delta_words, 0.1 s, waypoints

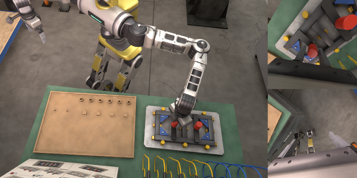R -461 806 804, 0 100 0, -75 0 66, 110. L 257 944 385, 0 100 -1, 46 -1 -89, 41. Base. Camera 1032, 5 85 52, 100 -6 0

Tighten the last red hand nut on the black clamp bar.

R right 0 L up 1 near 1 cw 1 close 40 B500500500
